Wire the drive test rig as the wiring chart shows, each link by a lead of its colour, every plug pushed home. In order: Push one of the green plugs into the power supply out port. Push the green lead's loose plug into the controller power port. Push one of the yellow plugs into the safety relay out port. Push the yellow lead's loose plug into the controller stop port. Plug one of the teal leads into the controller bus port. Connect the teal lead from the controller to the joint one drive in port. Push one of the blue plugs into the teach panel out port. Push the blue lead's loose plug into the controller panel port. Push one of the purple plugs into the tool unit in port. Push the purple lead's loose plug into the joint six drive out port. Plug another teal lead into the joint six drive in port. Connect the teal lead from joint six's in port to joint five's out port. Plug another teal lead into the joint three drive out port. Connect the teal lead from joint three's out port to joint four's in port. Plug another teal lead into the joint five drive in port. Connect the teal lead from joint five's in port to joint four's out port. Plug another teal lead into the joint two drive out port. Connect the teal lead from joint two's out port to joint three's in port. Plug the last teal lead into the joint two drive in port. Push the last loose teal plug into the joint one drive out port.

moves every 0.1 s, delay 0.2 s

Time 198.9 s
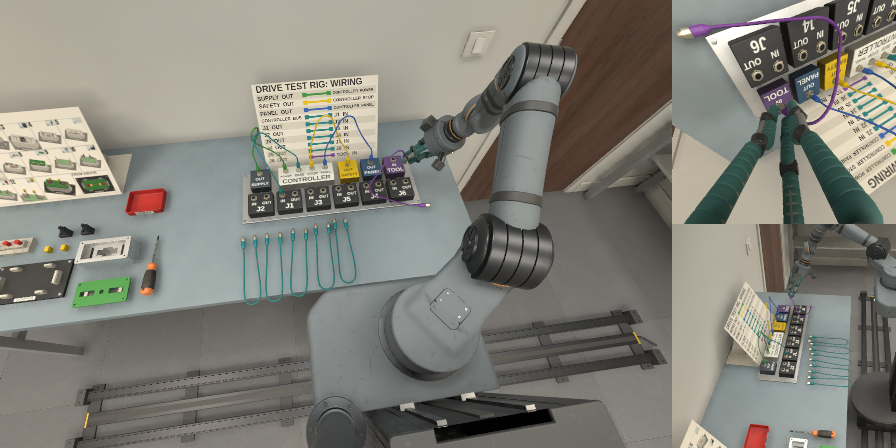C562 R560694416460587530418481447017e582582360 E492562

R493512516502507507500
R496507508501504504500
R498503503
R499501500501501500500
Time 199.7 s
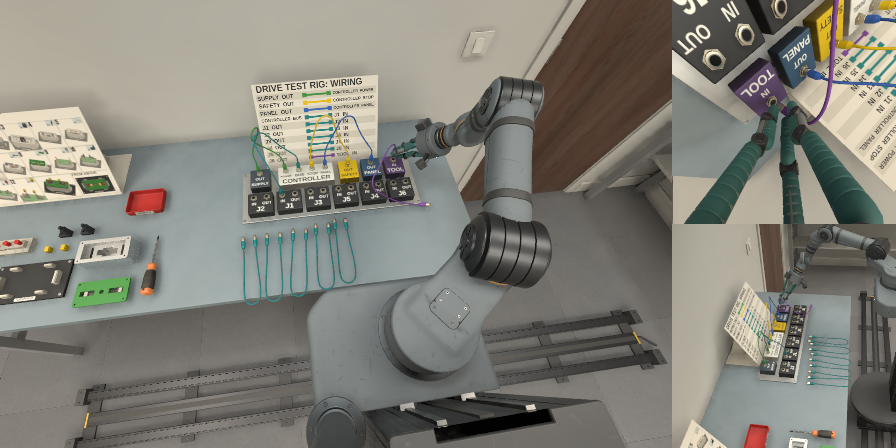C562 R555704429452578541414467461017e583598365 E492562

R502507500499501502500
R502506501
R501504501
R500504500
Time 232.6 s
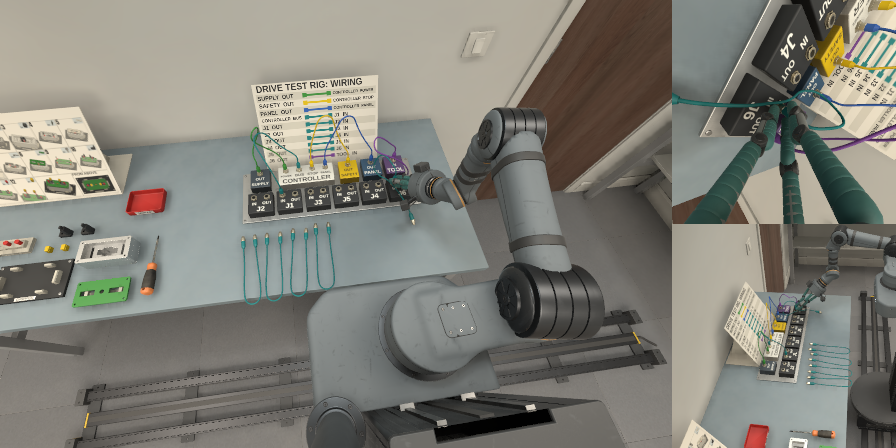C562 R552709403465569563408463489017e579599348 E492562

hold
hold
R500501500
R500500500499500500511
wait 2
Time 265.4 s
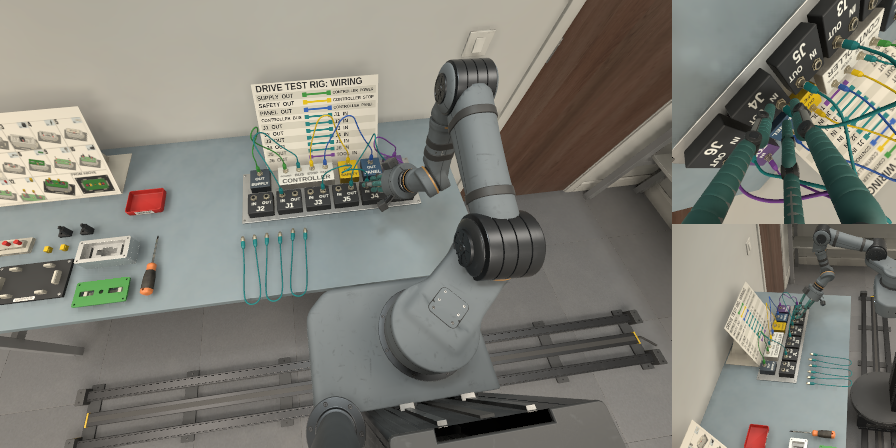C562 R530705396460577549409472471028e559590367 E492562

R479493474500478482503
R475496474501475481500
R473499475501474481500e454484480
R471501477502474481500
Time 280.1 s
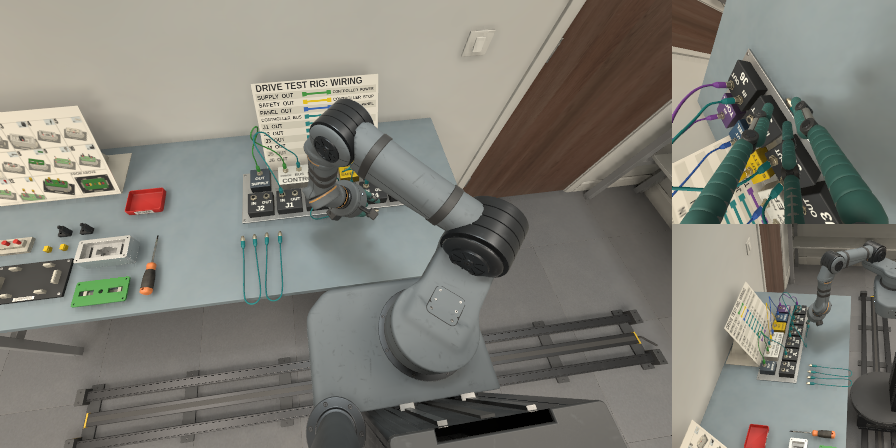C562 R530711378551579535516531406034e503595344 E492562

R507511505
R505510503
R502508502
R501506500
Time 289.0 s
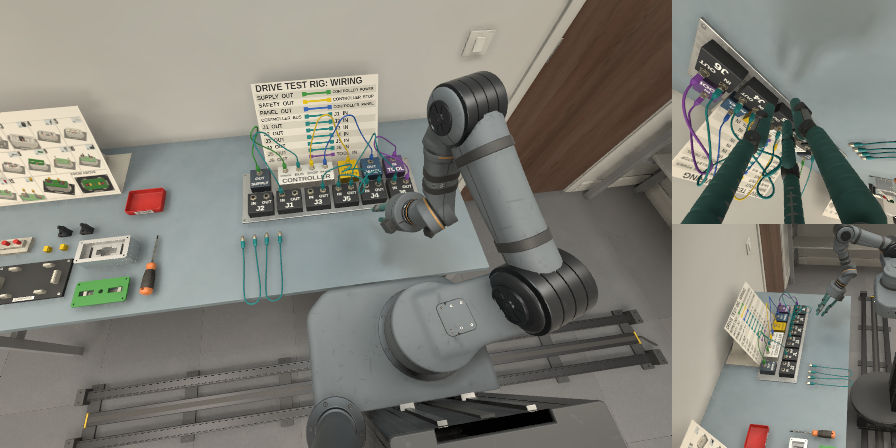C562 R533699365476583550516554417030e546579339 E492562

R481506484512478478500e451516469
R483508485511479478500e446522471
R485511489511481479500
R488513491511483481500
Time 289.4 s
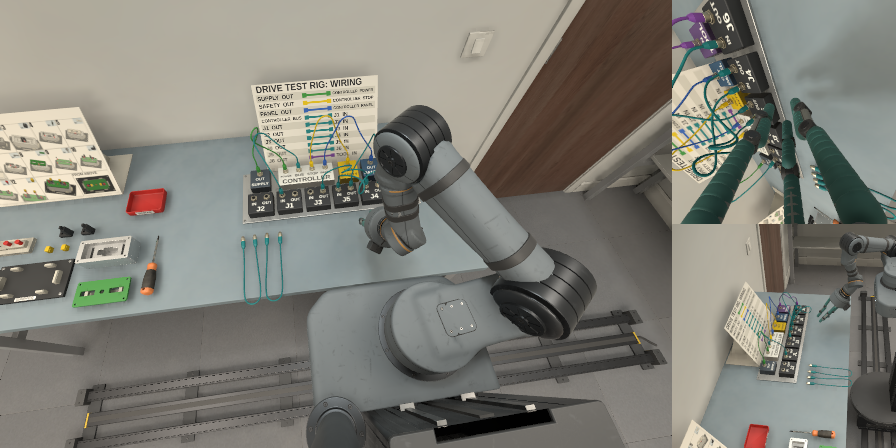C562 R524702360486580558559554440030e525585326 E492562

R492514494508487486500
R495515498506491489500
R497512502504494493500e482520492
R498508502502497496500e486515496
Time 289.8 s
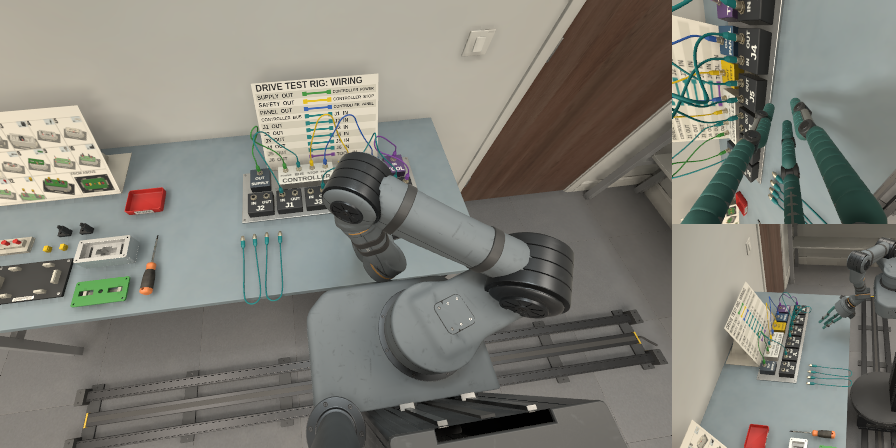C562 R519705355491575566584542464030e508595314 E492562

R499505501
R500502500500500500500
hold
hold
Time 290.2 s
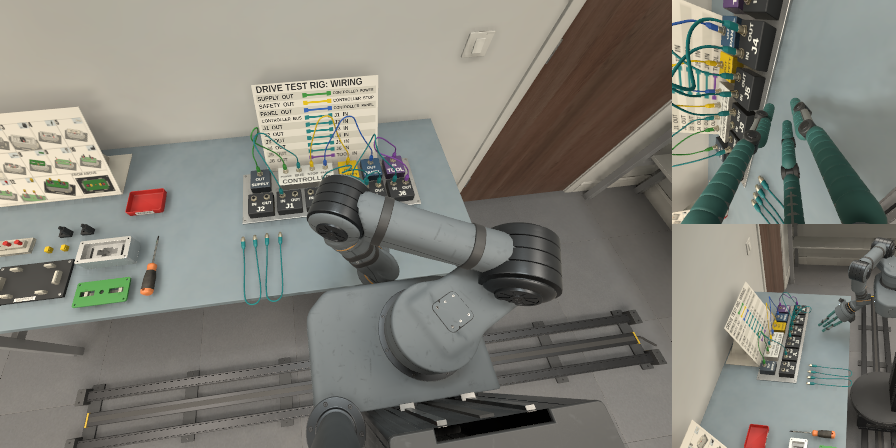C562 R518711356493572569590535473030e502603311 E492562

B500501500
B500507500
B500517500
B500528500
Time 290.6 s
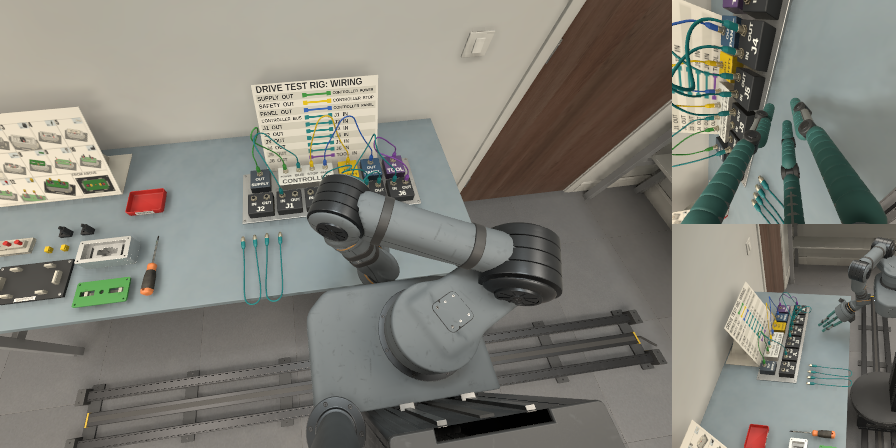C562 R518711356493572569590535473030e502603312 E492562

B500539500
B501548500
B501556500
B500561500
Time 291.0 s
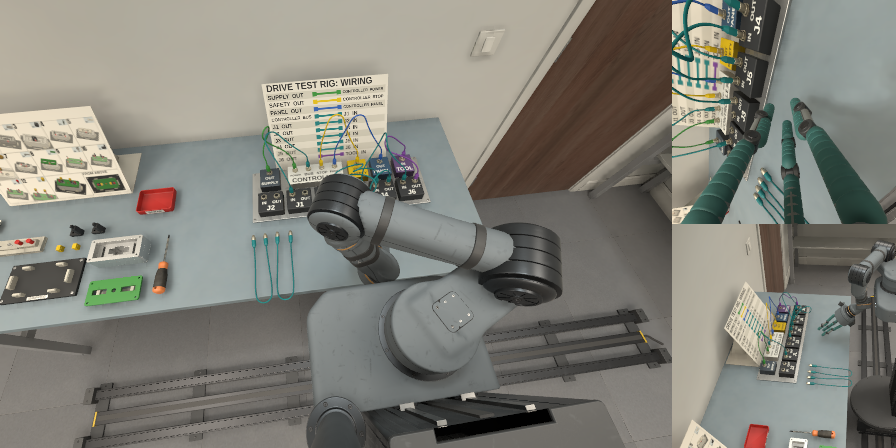C562 R518711356492572569590535473030e499603311 E492562

B500564499
B501564499
R500500500 B501561500
B500558500
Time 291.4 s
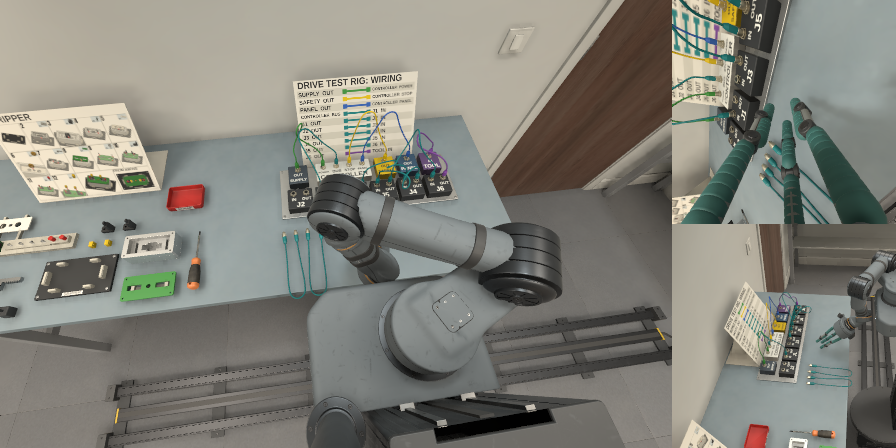C562 R518711356493572569590535473030e502603312 E492562

B500553500
B500546500
B500536500
B501525500
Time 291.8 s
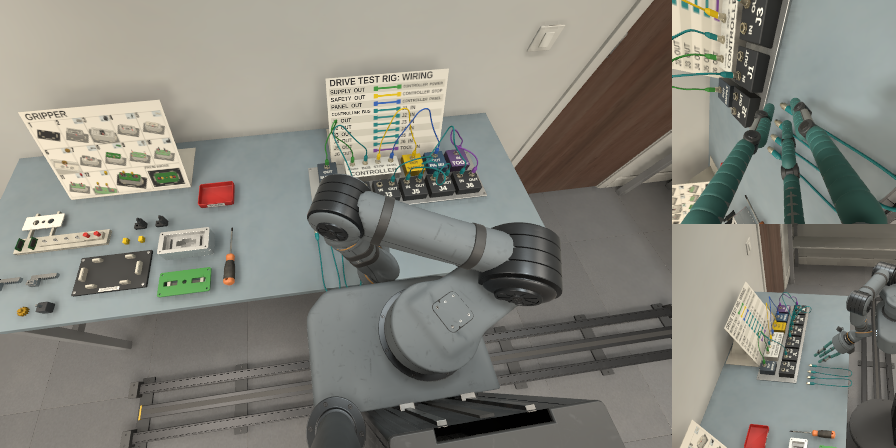C562 R518711356493572569590535473030e502603312 E492562

B501513500
hold
hold
hold
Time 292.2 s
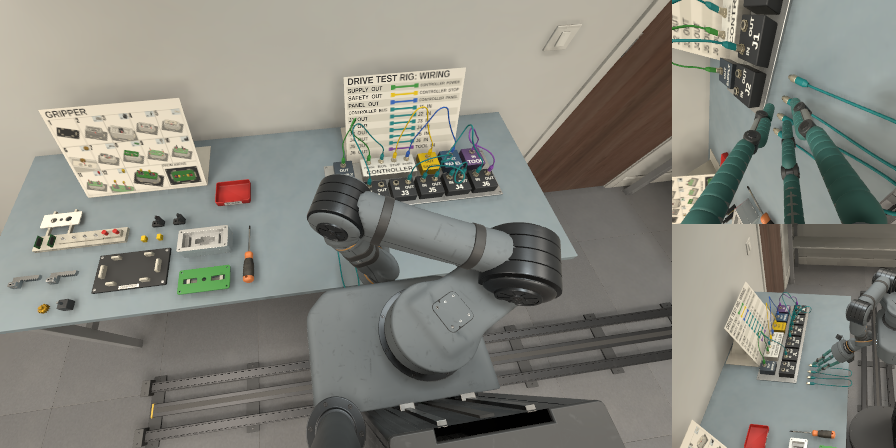C562 R519711355493572569590535473030e503603311 E492562

hold
hold
R498509505498500500500e499506511
R498518510495499499500e497511525
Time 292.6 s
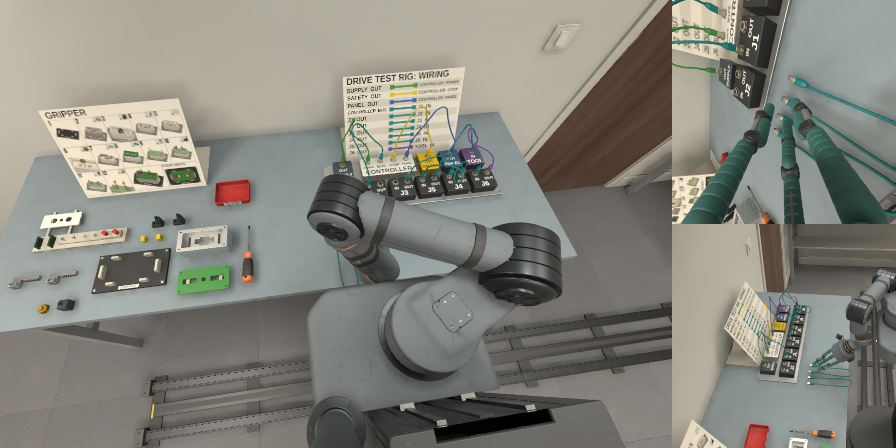C562 R518711356493572569590535473030e502603312 E492562

R497516512494499499500e499506528
R498509511495499499500
R499506508497499499500
R499507506
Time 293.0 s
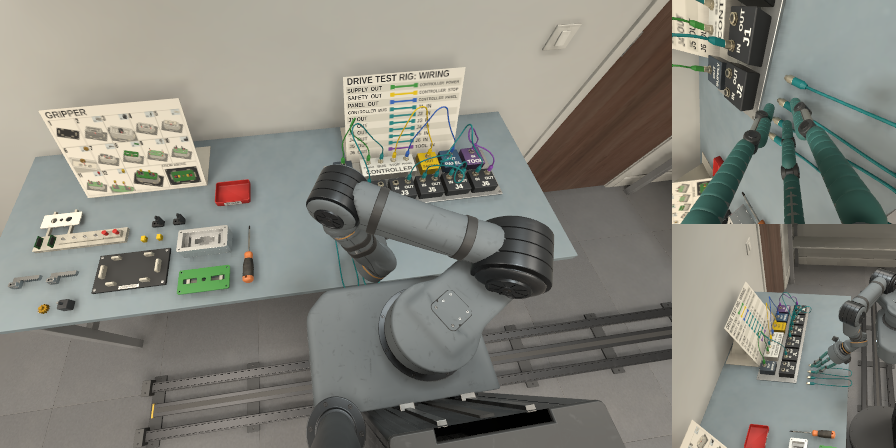C562 R517717359493576565590533472030e502606319 E492562

R499507505
R499506503
R500506501
R501505500500500500470
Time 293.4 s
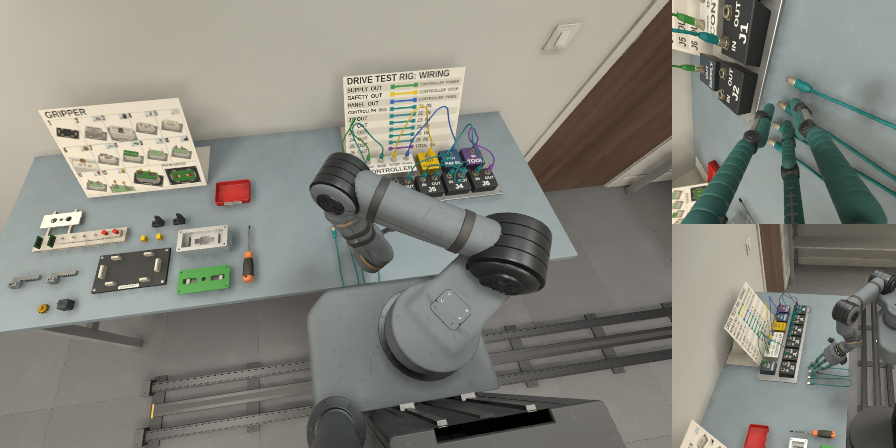C562 R517719362493578563591531471030e503607326 E492562

R500505499
R500505499
hold
R504503501
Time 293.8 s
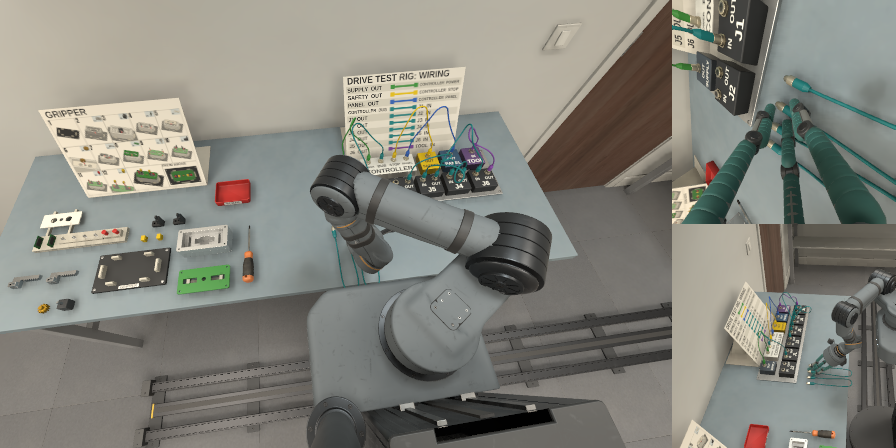C562 R516721363492577563591532472024e503609326 E492562

hold
hold
R504494500498504503500
R505486501496507507500
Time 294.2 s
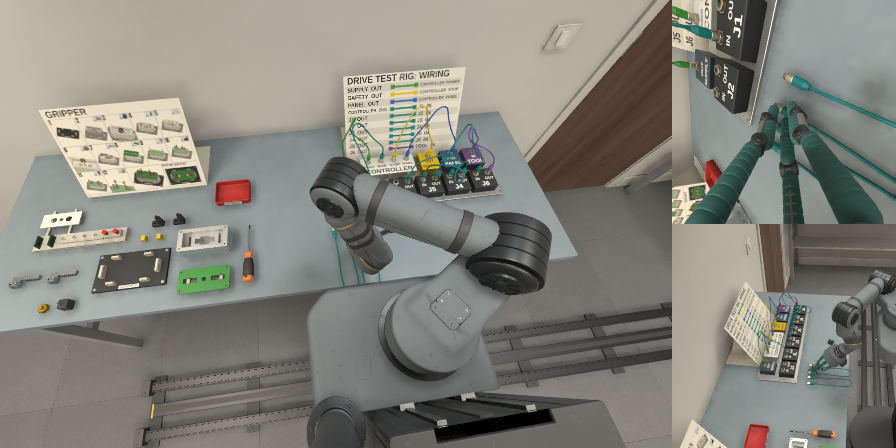C562 R516722362492577563591532472017e503609326 E492562

R503480503495510513500
R503478504493513518500
R503481507491516522500
R503486511489519524500
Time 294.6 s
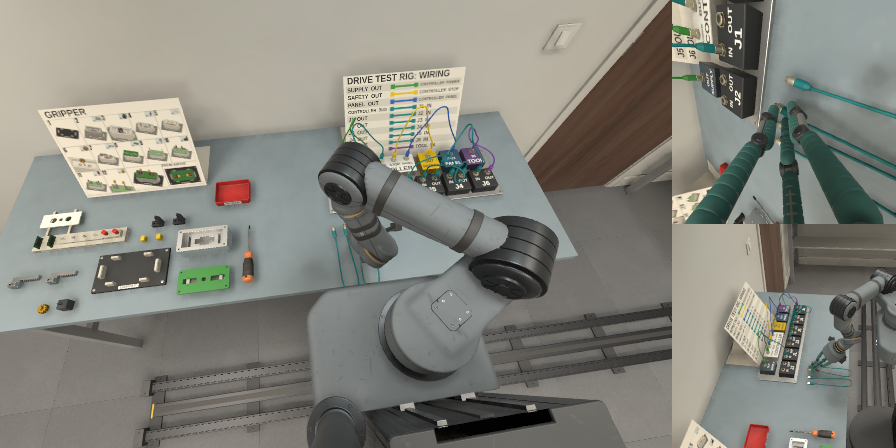C562 R517718362491579560585538464017e508602329 E492562

R503488513488519524500
R503488513487519524500
R503488512487520525500
R502489512487520525500
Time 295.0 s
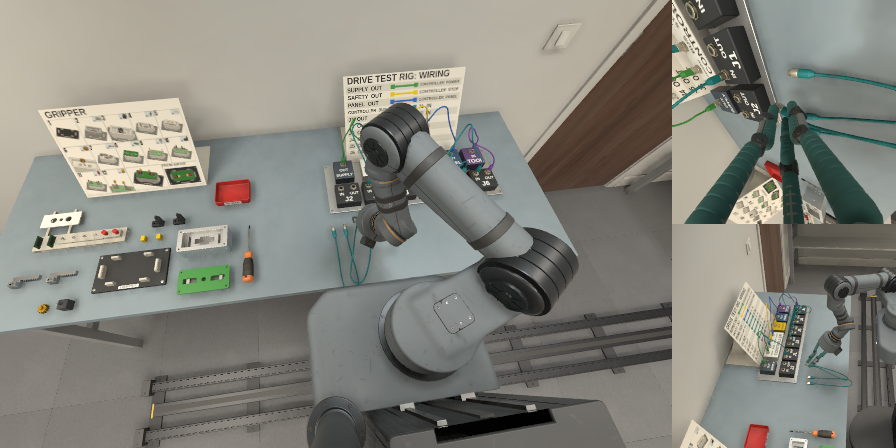C562 R519709367477582552552555435017e527591339 E492562

R502489513486520524500
R502488513486520524500
R502488513486520523500
R501489513486521522500
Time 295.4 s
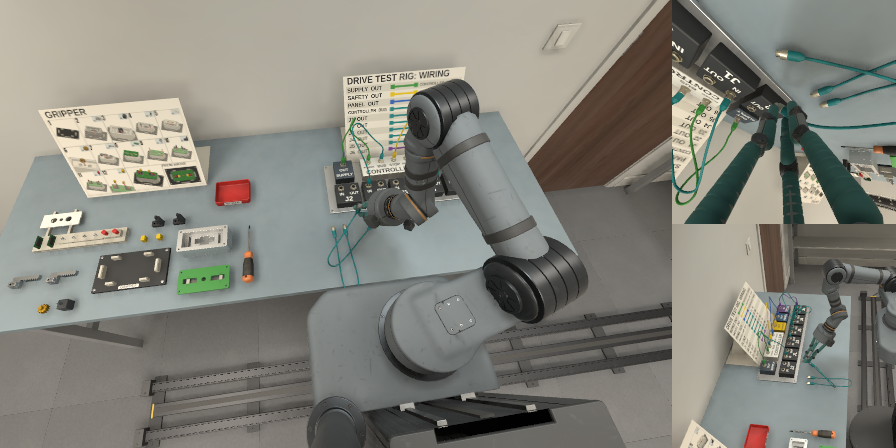C562 R520704373462581545508551414017e545585346 E492562

R500492515485522521500
R500495517485522521500
R500497519486523520500
R500500519486524519500
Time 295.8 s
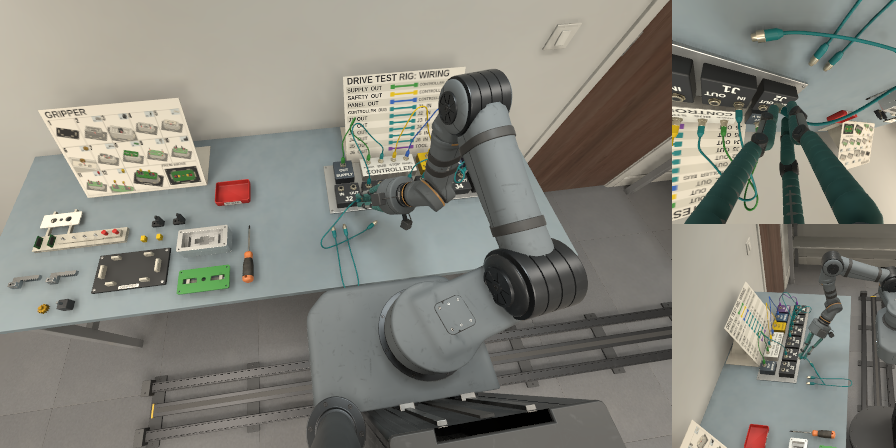C562 R520700378451576542471531410017e557584351 E492562

R500502520486525519500
R499503520487525518500
R498504520488524516500
R496505519490522514500
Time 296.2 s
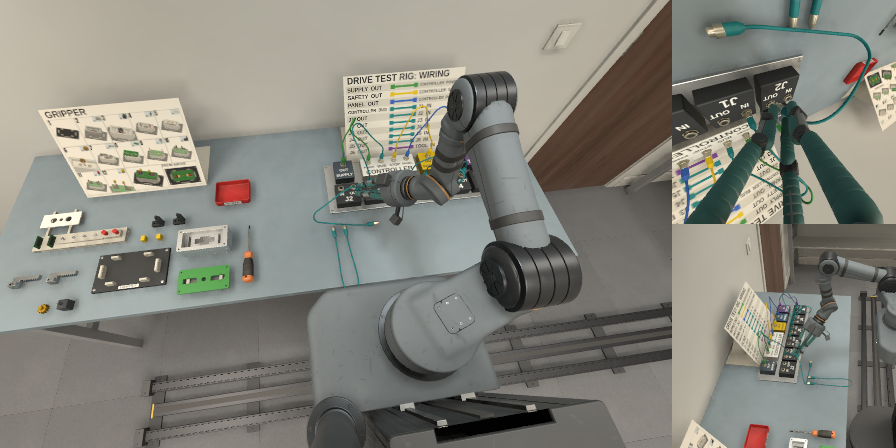C562 R520699387443569545432492427017e562589355 E492562

R494507517492518511500
R494508514494514508500
R495507509497509505500
R496505505499505502500
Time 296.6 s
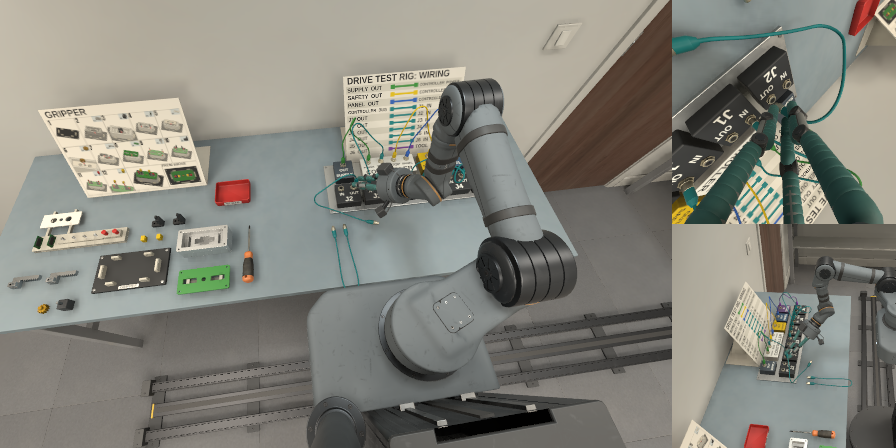C562 R519702395445565552417466455017e560594358 E492562

hold
R499500500
R499500500
hold
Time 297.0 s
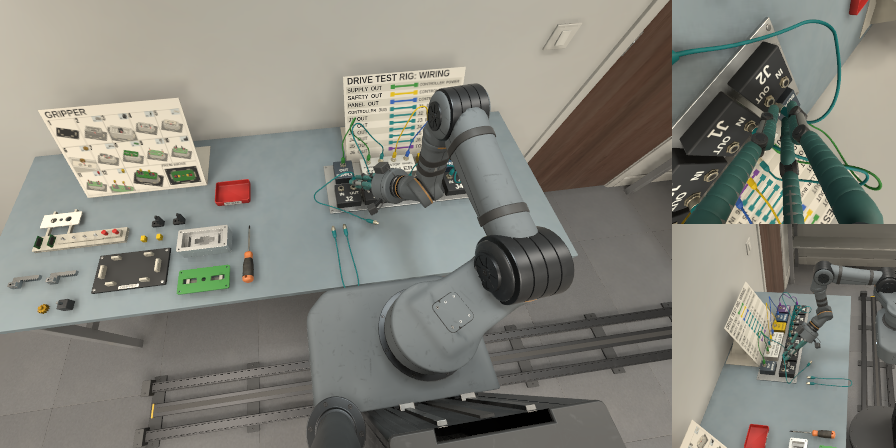C562 R517704398447564555415461464017e556597359 E492562

R500500500
hold
R502500500
hold
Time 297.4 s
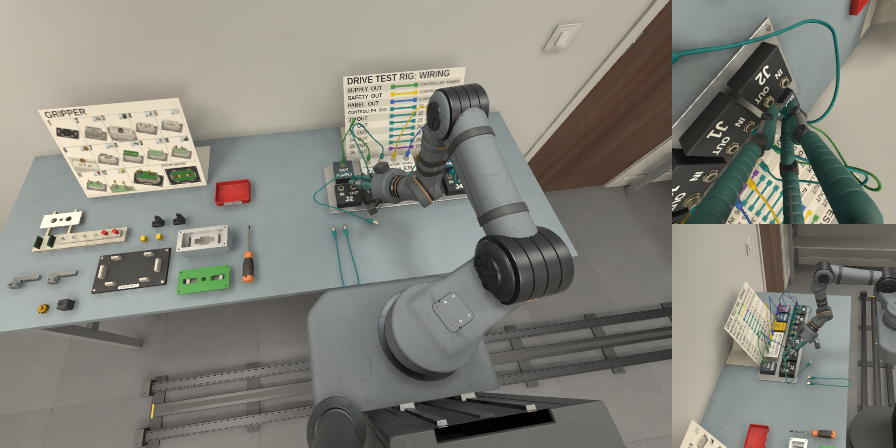C562 R517704398447564555415461464017e556597359 E492562

hold
hold
hold
hold
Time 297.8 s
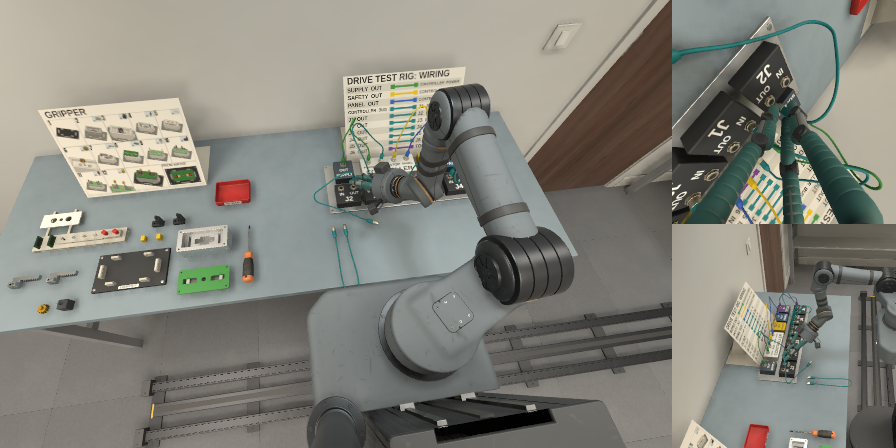C562 R517704398447564555415461464017e557597359 E492562

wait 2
R500502500499500502500
R500505501499500503500
R500505501
R500504500
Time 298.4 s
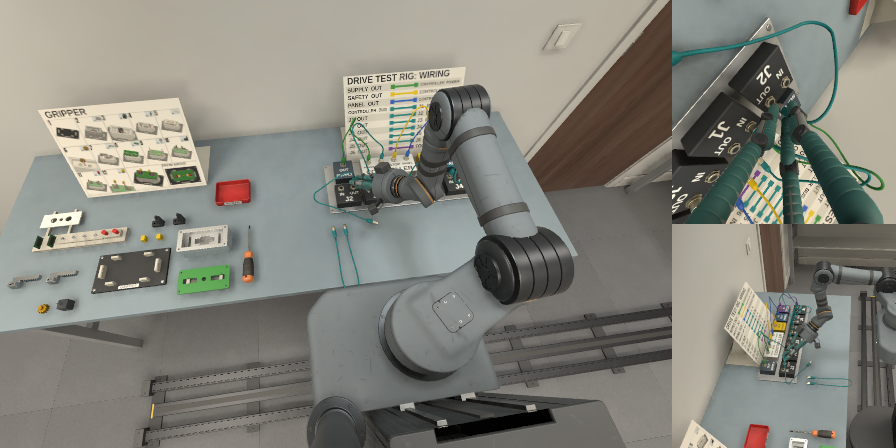C562 R517705398446564555416459464017e557598359 E492562

R500504500
R500504500
R501503499497500496500
R501502499494500492500
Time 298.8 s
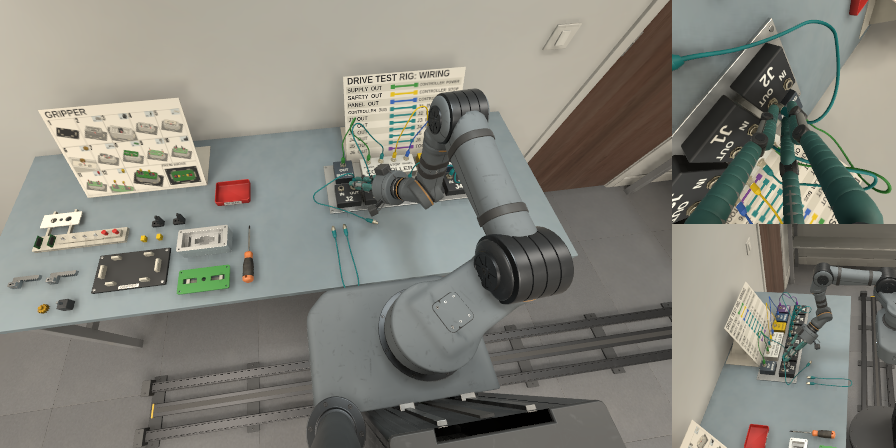C562 R517707398445563555416458464017e558600360 E492562

R501502498493500491500
R502502498493500491500
R502504497495500494500
R502508497497500498500
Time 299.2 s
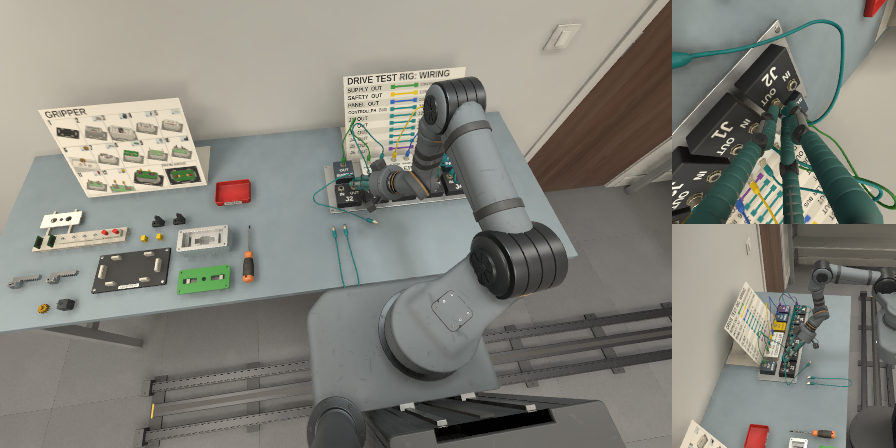C562 R517707398452572550413465467017e554595361 E492562

R501512497
R501514497497500499500
R500512498
hold
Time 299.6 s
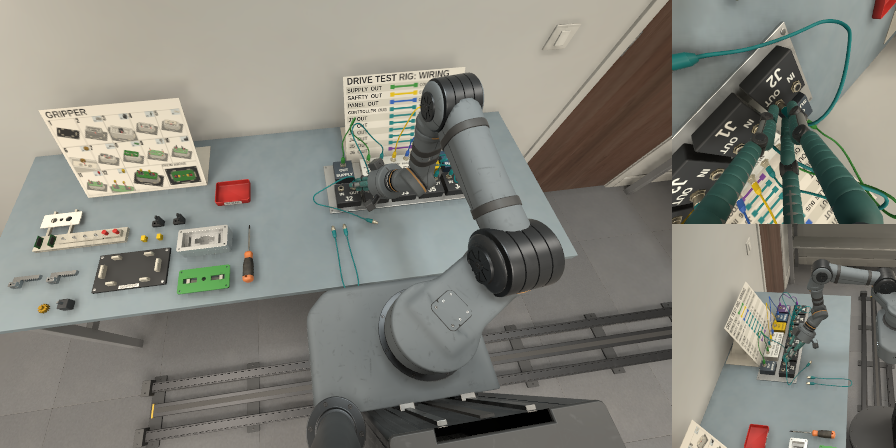C562 R517708398454575548412466467017e552594362 E492562

R500506498498501499500
R500503499
R500502499499500499500
hold
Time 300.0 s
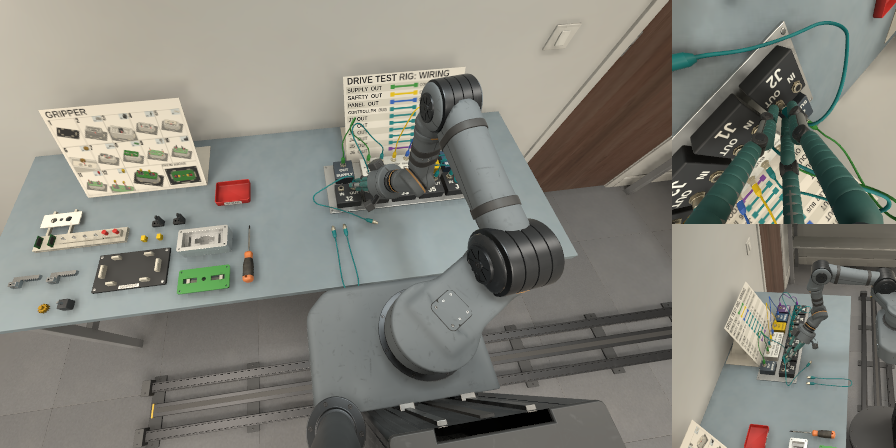C562 R517709398454575548412466468017e552594362 E492562

hold
R500501500
R500500500499500500511
hold
hold
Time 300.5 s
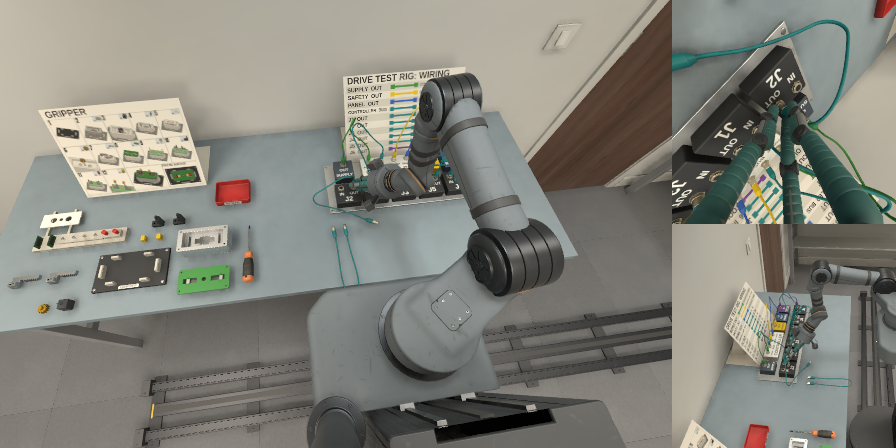C562 R517709398454575548411467468017e552594361 E492562

hold
R500498500500500499500
R504492495499499498500
R508484489497498496500
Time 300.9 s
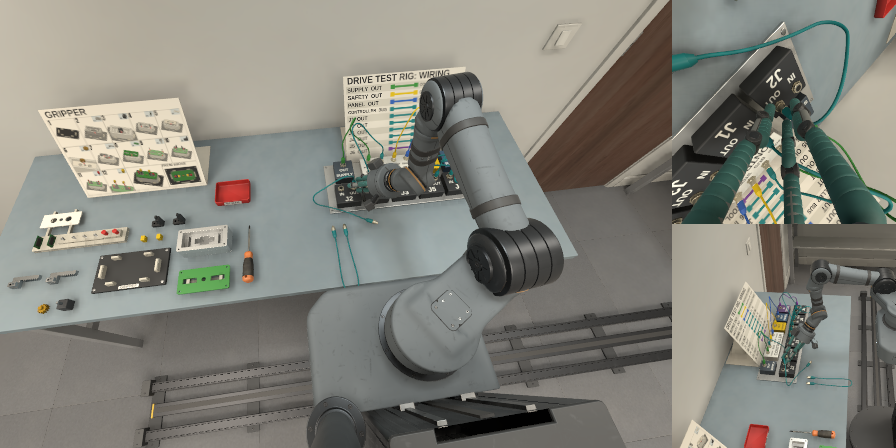C562 R517709398454576547411466468028e552593361 E492562

R511474483493496493500
R510468479489494489503
R507471477486493483500
R503477475485491478500
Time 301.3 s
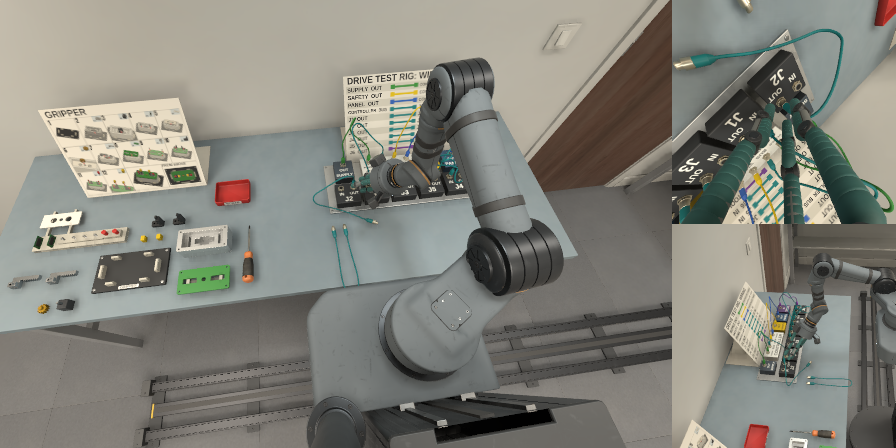C562 R520701394458581541410470467028e553583359 E492562

R499489476486491476500
R497500478487491475500
R495510481488492473500
R493517483490492470500
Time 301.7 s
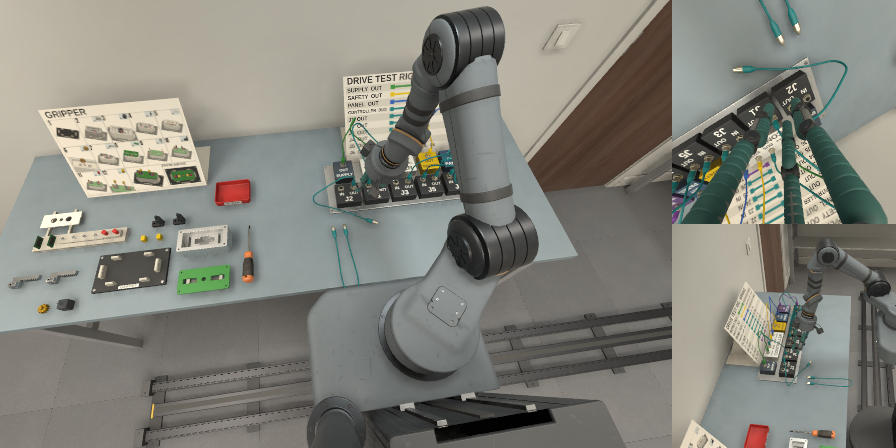C562 R522692383480596519409489460031e542563354 E492562

R493521486491492469500
R495523489491493469500
R496524492492494470500
R497525494494494473500
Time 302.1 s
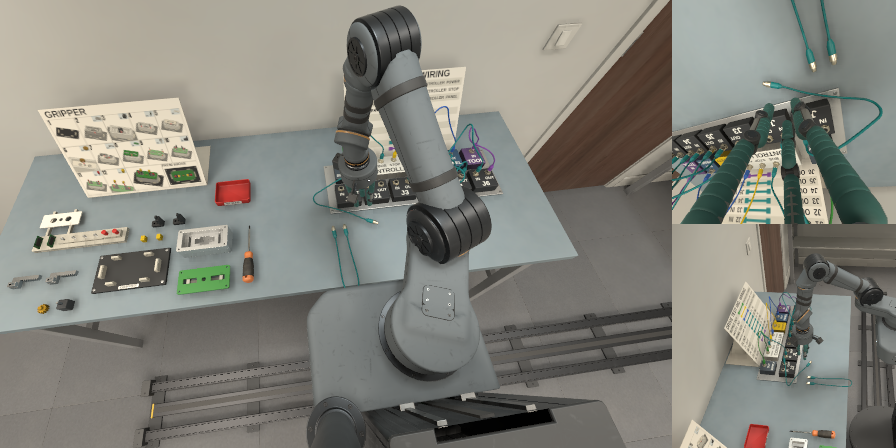C562 R520698376520598503417519448031e514569360 E492562

R500523496496495478500
R502520497497497483500
R502515499498498489500
R501510500499498493500
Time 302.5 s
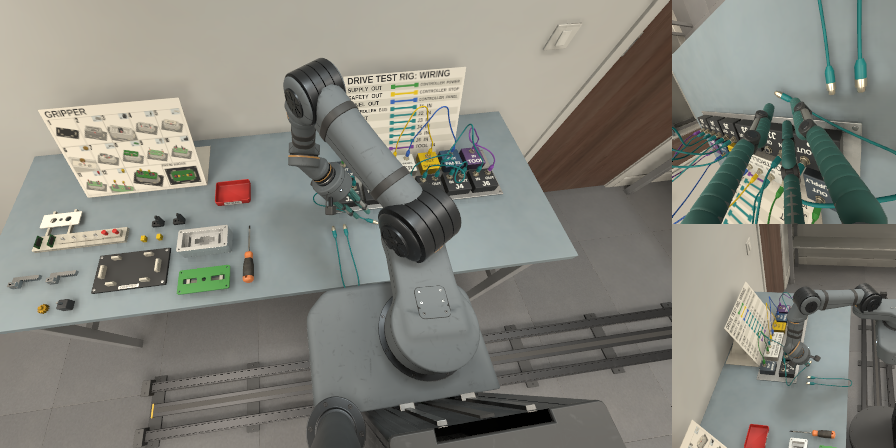C562 R520709373557582496433543439031e490591362 E492562

R501506500
hold
hold
R500500500500500500500
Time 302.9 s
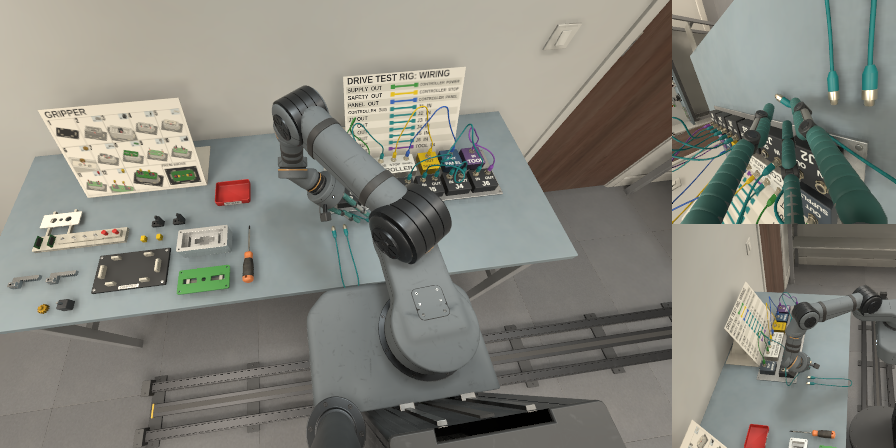C562 R521714373566575495440549436031e484602362 E492562

hold
hold
R504502502496501500500
R511506506490502501500
